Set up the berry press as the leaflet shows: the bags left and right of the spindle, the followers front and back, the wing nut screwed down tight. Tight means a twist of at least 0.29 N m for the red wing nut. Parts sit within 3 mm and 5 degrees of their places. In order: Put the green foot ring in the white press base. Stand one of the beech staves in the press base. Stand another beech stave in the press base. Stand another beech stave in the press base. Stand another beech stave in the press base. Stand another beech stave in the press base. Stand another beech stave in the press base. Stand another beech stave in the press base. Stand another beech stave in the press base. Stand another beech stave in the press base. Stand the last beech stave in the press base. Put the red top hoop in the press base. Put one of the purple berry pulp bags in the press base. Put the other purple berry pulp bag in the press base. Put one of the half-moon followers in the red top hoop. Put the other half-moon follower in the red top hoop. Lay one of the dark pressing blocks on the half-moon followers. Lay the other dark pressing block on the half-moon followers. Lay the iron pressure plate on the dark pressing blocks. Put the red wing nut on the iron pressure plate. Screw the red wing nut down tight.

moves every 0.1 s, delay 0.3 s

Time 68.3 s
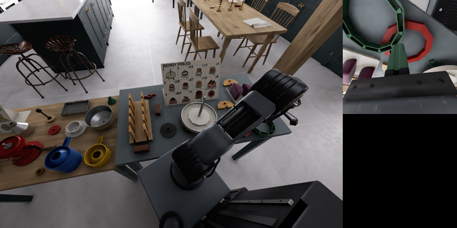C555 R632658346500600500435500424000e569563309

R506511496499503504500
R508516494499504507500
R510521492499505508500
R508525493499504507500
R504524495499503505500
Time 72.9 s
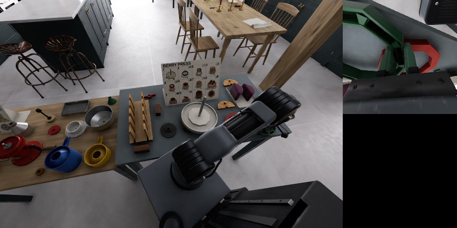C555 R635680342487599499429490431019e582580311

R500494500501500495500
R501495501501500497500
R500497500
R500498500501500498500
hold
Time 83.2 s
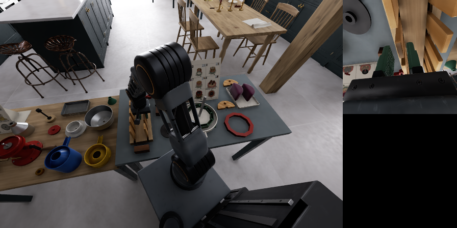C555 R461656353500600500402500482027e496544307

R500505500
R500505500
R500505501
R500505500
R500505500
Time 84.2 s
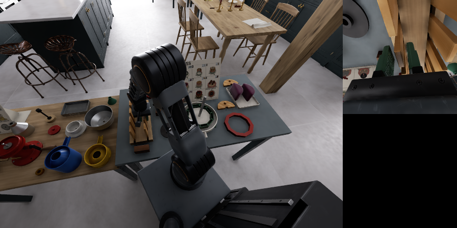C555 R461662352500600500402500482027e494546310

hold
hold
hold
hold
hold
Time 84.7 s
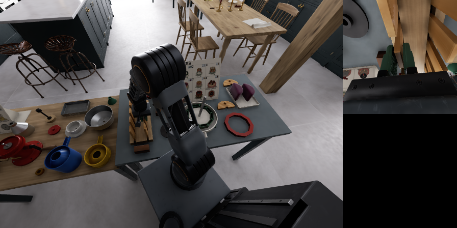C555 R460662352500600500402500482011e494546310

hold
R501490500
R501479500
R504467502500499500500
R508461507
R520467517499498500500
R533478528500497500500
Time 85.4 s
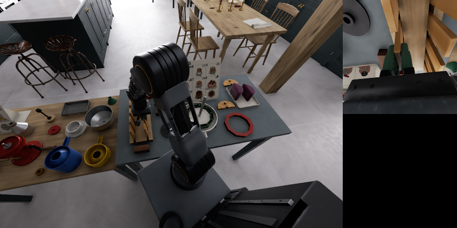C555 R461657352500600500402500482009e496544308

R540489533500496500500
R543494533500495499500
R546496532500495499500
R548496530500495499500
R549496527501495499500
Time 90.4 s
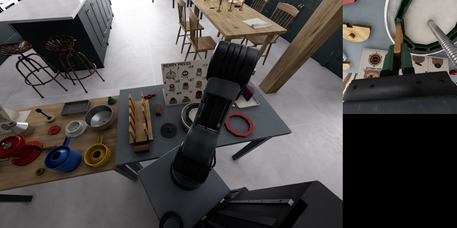C555 R565651377501600500413501451009e537547317

hold
hold
hold
hold
hold
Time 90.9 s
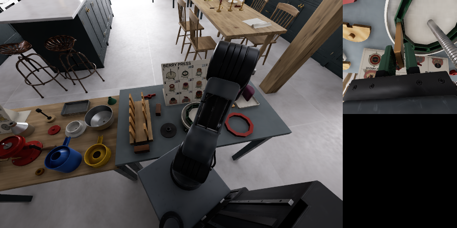C555 R565651377501600500413501451020e537547317

R500492500
R500481500
R498469500
R495461499500500500508
R489456496500501500500
R481456492500502500500
R469467487499503501500
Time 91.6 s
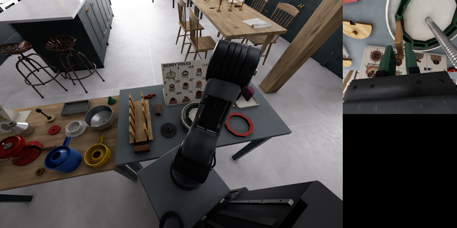C555 R564643377501600500413501451020e535545313

R459481483499504501500
R454494482500504500500
R452503481500504500500
R452509481500505501500
R453512481499505501500
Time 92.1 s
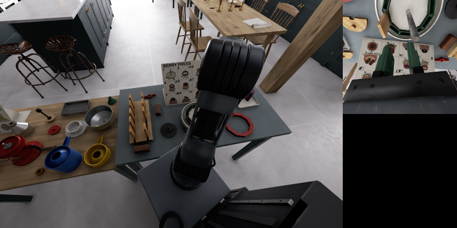C555 R551624371500600500411500455028e526538299

R454515481499504501500
R453518481500504501500
R453519481500505500500
R453519481500505500500
R454519482500504501500
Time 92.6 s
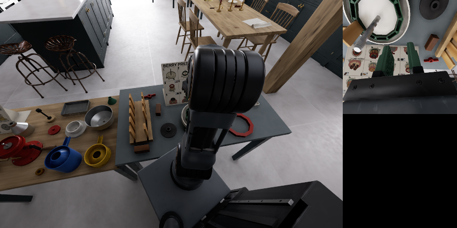C555 R525628361501600500408500462028e520535288

R454519482500504501500
R454519482500504501500
R453519482500504501500
R453519481500505501500
R454519481500505501500
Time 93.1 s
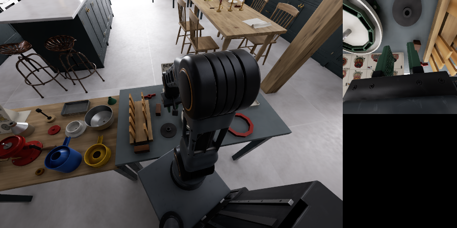C555 R500638351501600500405501470028e517535287

R456518482499504501500
R461516484499503501500
R469513487500503501500
R477510491
R485507495500501501500
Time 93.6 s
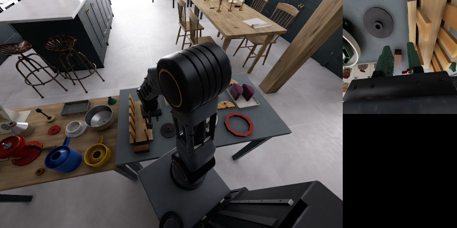C555 R475648341501600500402501478028e509537293

R491504497
hold
hold
R500501500500501500500
hold
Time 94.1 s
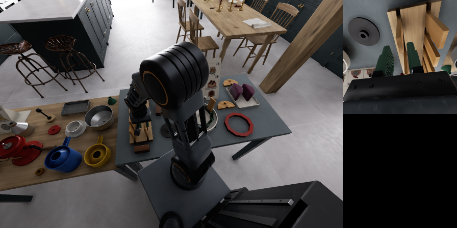C555 R463653337500600500402500481028e502539296

hold
hold
R501502500
R501504500
R501505500
R501505500
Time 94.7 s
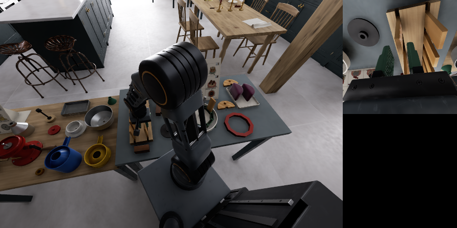C555 R463653337500600500402500482028e502539297

R500505500
R500505500
R500505500
R500505500
R500505500
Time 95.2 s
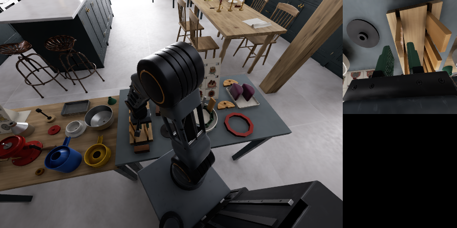C555 R463655337500600500402500482028e500540298

R500505500
R500505500
R500505500
R500505500
R500505500
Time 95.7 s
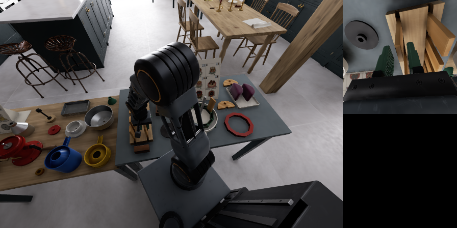C555 R463658337500600500402500482028e499541300

R500505500
R500504500
hold
hold
R500500501500500500472
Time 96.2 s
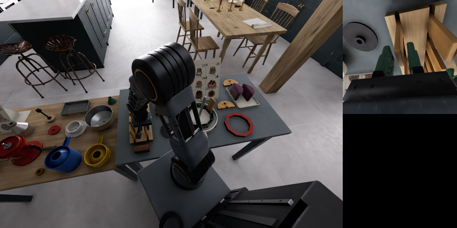C555 R463661337500600500402500482028e497542302

hold
hold
hold
hold
hold
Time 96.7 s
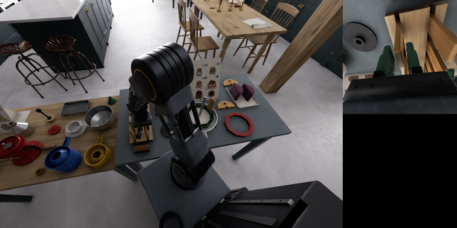C555 R463662337500600500402500482022e497542302

hold
hold
R500491500
R501480500
R502469501500499500500
R506462503500498500500
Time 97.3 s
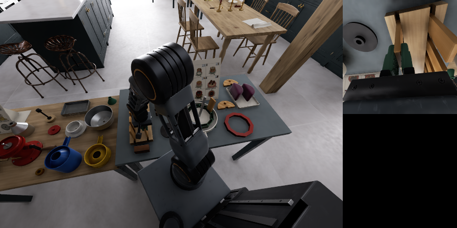C555 R463661337500600500402500482009e497542302

R517461509500495500500
R529465515500491500500
R537473520499489500500
R542479522500487499500
R544482523500487499500
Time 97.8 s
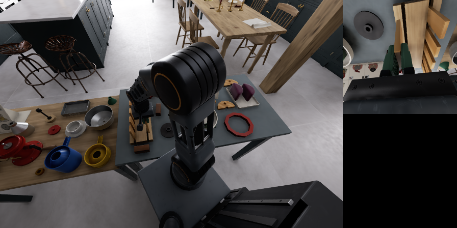C555 R469643340500600500403500476009e508537292

R544482523500487499500
R544483524500487499500
R545483524500487499500
R545482524501486499500
R545482524501486499500
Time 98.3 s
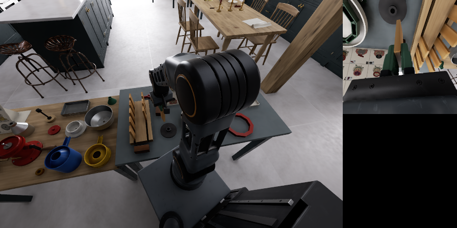C555 R492631351499600499411499454009e516535285

R544483524500487499500
R545483524500487500500
R545483524500487500500
R544483524500487499500
R544483524500486499500
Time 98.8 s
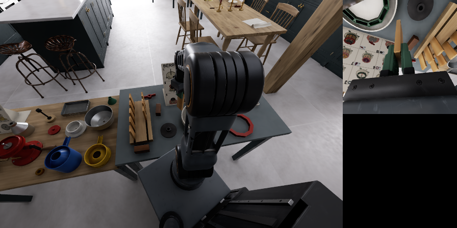C555 R516621364499600500426499433009e519535287

R544483524500486499500
R545483524501487499500
R544487523501487500500
R537504520500489500500
R529523517500491499500
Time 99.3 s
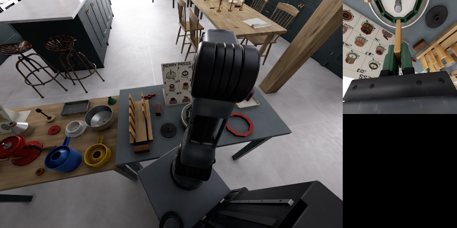C555 R540611377500600500445499416009e522537296

R517539510500495499500
R507549504
R502550500
R500546500
R500536500
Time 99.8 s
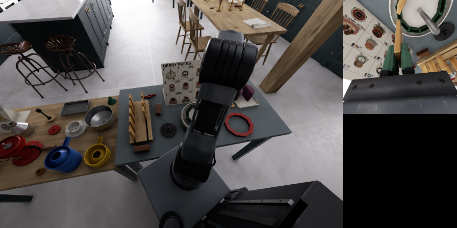C555 R555621385500600500459499409009e529542309

R500526500
R500516500
R500509500
hold
hold
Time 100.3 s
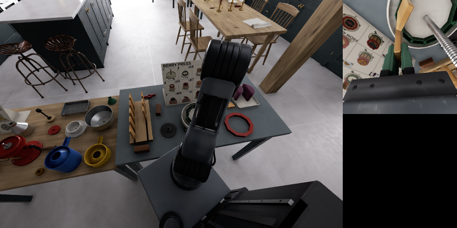C555 R556641385500600500459500409009e532546317

hold
R500501500
R499503500501500500500
R499505499
R500506500
R500506500
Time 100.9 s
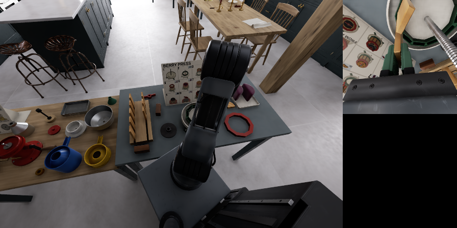C555 R556643385500600500459500409009e533547318

R500505500
R500505500
R500506501
R500506501
R500505500
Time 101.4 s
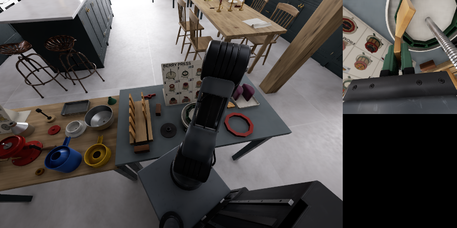C555 R555646385500600500459500409009e533547319

R500505500
R500506500
R501506500
R501505500
R500504500
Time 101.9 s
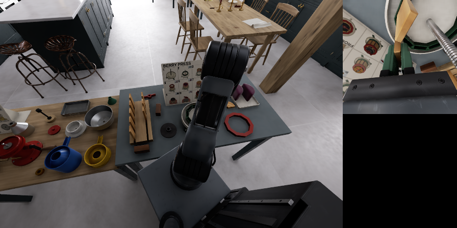C555 R555649385500600500459500409009e533548320

hold
hold
R500500500
hold
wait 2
R500500501500500500514
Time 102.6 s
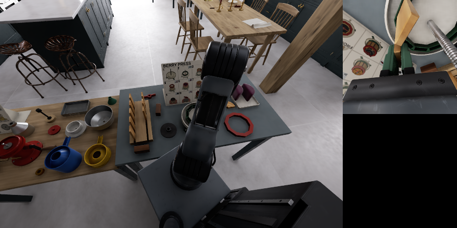C555 R555651385500600501459500409009e534549321

R500500501500500500511
hold
hold
R500500500
hold
hold
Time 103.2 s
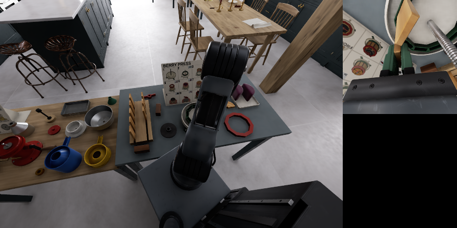C555 R556651385500600500459500409014e534549321

hold
hold
R500491500
R499481500
R497469500500501500500
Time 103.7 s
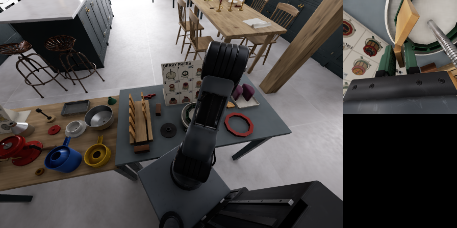C555 R556651385500600501459500409020e534549321

R492462499500502500508
R475471495500507500500
R457488491499512500500
R448502490499514500500
R447509491500515500500
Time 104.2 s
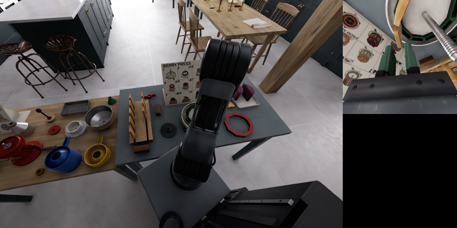C555 R553636384500600501456501410020e531545315

R449511491500515500500
R449511491500514501500
R449511491500514501500
R448511491500515501500
R447511491500515501500
